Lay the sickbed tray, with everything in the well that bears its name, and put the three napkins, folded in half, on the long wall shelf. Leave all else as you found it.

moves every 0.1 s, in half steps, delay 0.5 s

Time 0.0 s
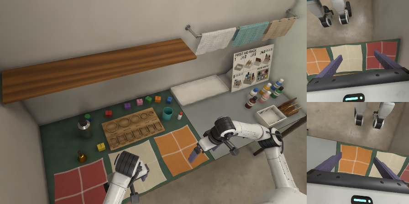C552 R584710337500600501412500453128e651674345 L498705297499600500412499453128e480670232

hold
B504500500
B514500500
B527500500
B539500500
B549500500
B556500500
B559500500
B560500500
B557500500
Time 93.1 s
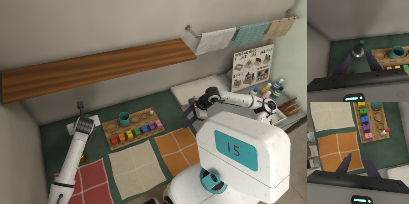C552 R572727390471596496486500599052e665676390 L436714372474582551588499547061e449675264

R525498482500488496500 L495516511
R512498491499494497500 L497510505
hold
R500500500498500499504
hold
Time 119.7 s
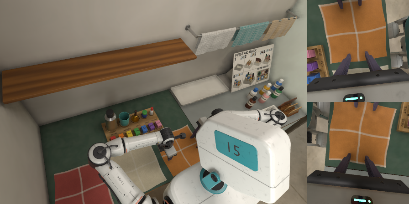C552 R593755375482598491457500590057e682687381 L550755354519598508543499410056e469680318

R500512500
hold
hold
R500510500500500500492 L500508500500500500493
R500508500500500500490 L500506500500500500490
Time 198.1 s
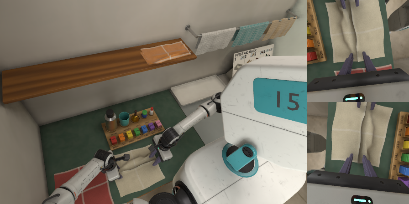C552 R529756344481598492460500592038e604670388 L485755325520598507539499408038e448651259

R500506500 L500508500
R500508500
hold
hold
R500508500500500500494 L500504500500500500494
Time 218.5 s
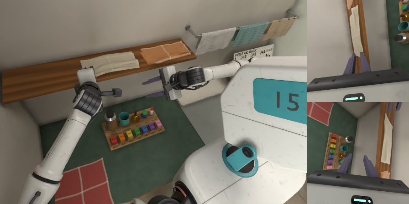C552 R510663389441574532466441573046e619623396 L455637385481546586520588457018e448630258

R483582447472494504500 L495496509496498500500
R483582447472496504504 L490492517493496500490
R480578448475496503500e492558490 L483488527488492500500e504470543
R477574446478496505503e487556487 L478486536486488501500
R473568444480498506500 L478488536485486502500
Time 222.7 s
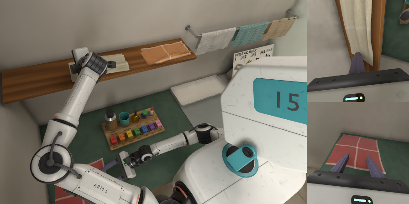C552 R463749313423552464458500591069e586693357 L432646398450566556529574439000e454619288

L455504477e495502478
L455504477e495500481
L452502478
L453504481
L454504479
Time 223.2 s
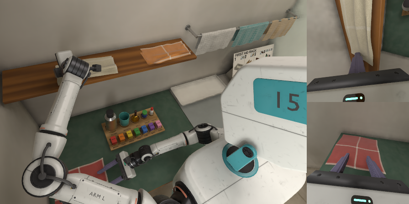C552 R463749313423552464458500591069e586693357 L420646392450566556529574440000e452621282

L454502479
L452504478
L454504479
L456504480
L454504479
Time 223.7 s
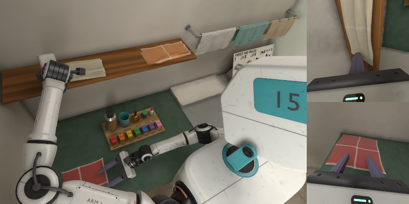C552 R463749313423552464458500591069e586693357 L407646386450566556529574439000e450623276

L454504479
L454504479
L459504482
L467504485
L480504490
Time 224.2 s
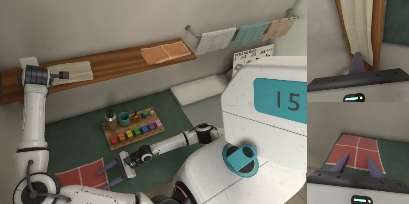C552 R463749313423552464458500591069e586693357 L395646380450566556529574439000e450624273

L492504498
hold
hold
R500506500 L500496500
R499512502e500506493 L502486501
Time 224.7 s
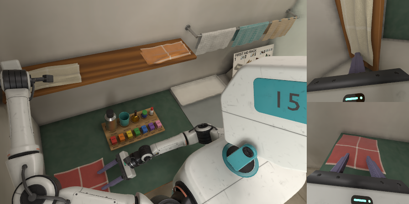C552 R463749313423552464458500591069e586693357 L385646375450566556529574439000e449625272

R500514500e502510489 L503476502
R500514500e501510487 L508470498
R499512502e501510487 L519470495
R500514500e502510485 L534476495498502499500
R500514500e502510485 L548484494496502495500
R498512499e502510485 L556492492494502494500
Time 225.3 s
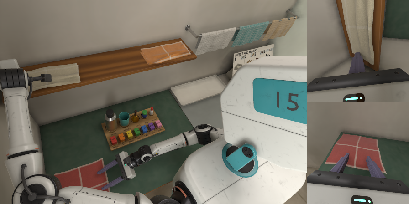C552 R463751313423552464458501591069e586694356 L385644375450566556529574439000e449625272

R500510500e503512483 L538500495
R500504500e506514483
Re506514483 L500502500501502498514
R499504502 L520500498499502497507
R499510502 L548498494496502495500
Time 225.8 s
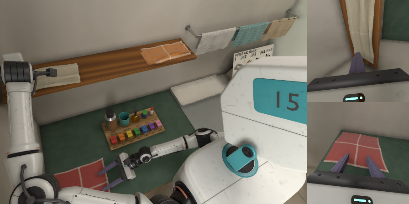C552 R463755313423552464458501591069e586697352 L394638373452568555530572437000e450622271

R502512501500500500500 L565498493494504494500e503488488
L568502492495504492504
R510512506 L566502491495504492500
R522512511 L566500491494504494500
R536512517 L568500492494504494500
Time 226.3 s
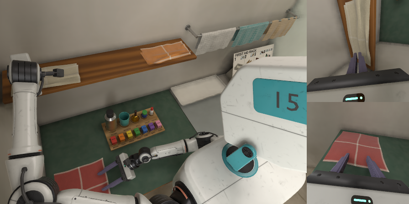C552 R463756313423552464458500591069e588700348 L400638372454570555531571436013e450622269

R546512521 L571500492494504491503
R550512521 L569502491494504491500
R549512523 L568506492494504491500
R549512523 L569512495494504491500
R549512523 L569520495492504490504
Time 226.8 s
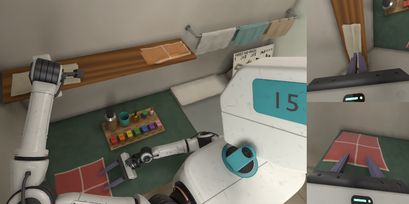C552 R465756314422551464458500591069e589701349 L419638370459575553532566432006e450620266

R549512523 L565528493490506489500
R550512521 L560536494491506488500
R550512521 L555544494489506487500e500500504
R549510523 L553548495489506487505e500500507
R549510523 L548552494489504487500e499506506
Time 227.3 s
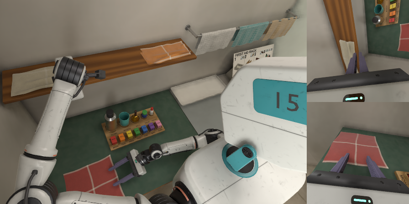C552 R477756319422551464458500591069e601704356 L439639368467580550534559427013e451619267

R549510523 L545556495488504486503
R549510523 L543556496488506486500
R549512523 L543556496489506487500
R549510523 L543558496489504487500
R549510523 L543558496489502487504
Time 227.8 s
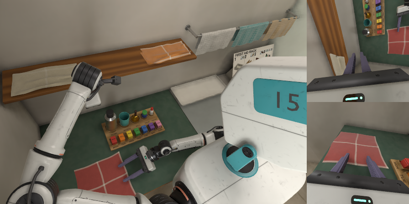C552 R489756325422551464458500591069e614705362 L455651366479588543537548420018e451619269

R550510521 L542558493489504487500
R550510521 L537558490490504489500
R550510521 L532558489492502490500
R550510521 L531560488492502490500
R549510523 L527560486492502490500e497514498
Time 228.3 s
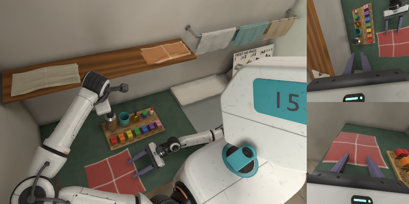C552 R501756330422551464458500591069e625704367 L467667365493594534539534415025e450622272

R548510522 L524560484492502490505
R550510521 L520558482494500491500
R550510521 L517560480494500491500
R550510521 L515558479494500494500
R550510521 L515558479494500494505
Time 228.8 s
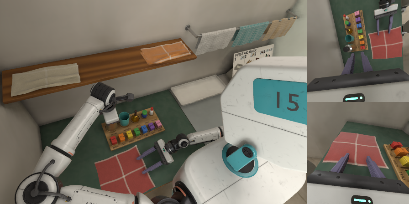C552 R513756336422551464458500591069e637701370 L477683362503597526539523411025e449627274

R550510521 L516558477494502494497
R549512520 L515558479494502494500
R544512520 L516552482494500494500
R539510517 L513544482496500495500
R528510512 L510532487498500496500e499504495
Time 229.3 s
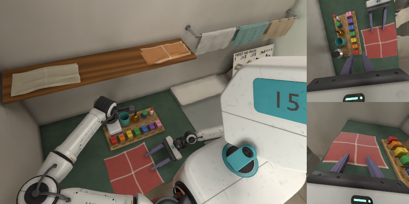C552 R524756341422551464458500591069e647697373 L482700356510597520540514410030e448633273

L507520493497500498500
L502510497498500499500
hold
L500500500
hold
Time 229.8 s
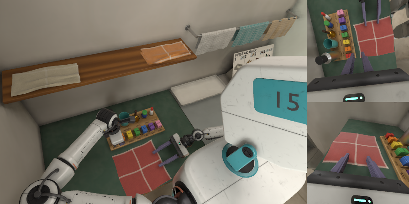C552 R534756346422551464458500591069e657693373 L486714351515598515540508409027e448638271

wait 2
R508500502503500495500 L500506496
R508488502503500490497 L502514489
R502478501506498487500 L503522483498498499500
R499478497509498482491 L505528477
R499486497510498476500 L507536469498500499500
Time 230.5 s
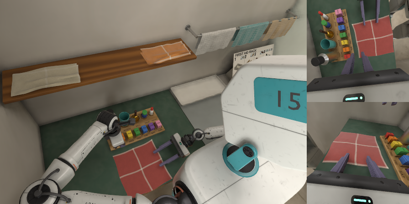C552 R535756346422551464458500591069e658693372 L487716350516598514540507409027e448639271

R501496498512500472493 L507542465497498498500
R500500500512500472500 L509546463
R498500499512500472494 L510546461497498498500
R499500497512498472500 L510546461
R498500499514498473493 L509546463497498501500
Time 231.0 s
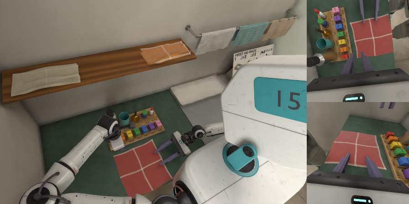C552 R536752346428560466457500590060e656688377 L487720347516598514541506409027e447640269

R499500497515500472500 L508546460496498500500
R499498497513500471493 L507546462497498498500
R500498500512498472500 L507546465
R501500498514498473495 L510544469498498499500
R501500498513500475500 L509540477
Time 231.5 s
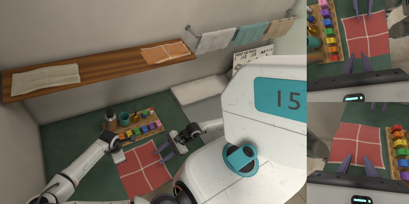C552 R536752346446580474456501590047e645689381 L490733336518598511543503410027e447645263

R501500498511500478500 L505536484
R501506498508498484500 L503526490e499500506
R501512498503498490500 L503516495e499500506
R500514500e488500500 L501512498
R498514499500500500503 L501512498
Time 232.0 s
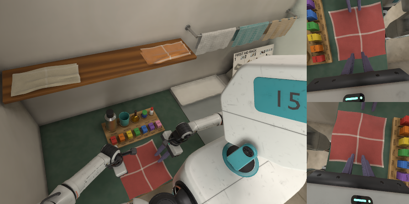C552 R536751345470594485456500590028e627688383 L492746326518598509544500410027e448649259

R498514499 L500514500
R500514500500500500500 L498516499
R500514500 L498514499
R501514498500500500496 L500512500
R500514500 L502512501
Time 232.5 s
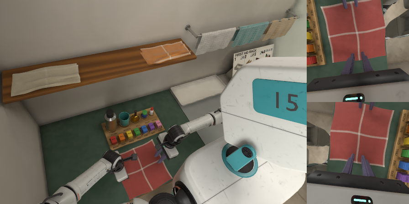C552 R536754345482598491455500589028e617687383 L493753324519598509544500410027e448650260

R501512503 L500512500
R502508501500500500497 L498508499
hold
hold
R502508501500500500496 L498504499500500500495
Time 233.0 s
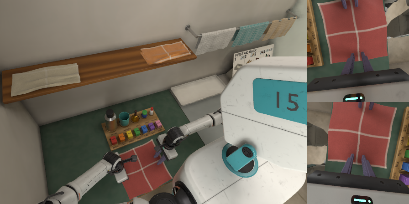C552 R536757345482598491455500589031e617688382 L493756324519598509544500410027e448652261

hold
hold
hold
hold
hold
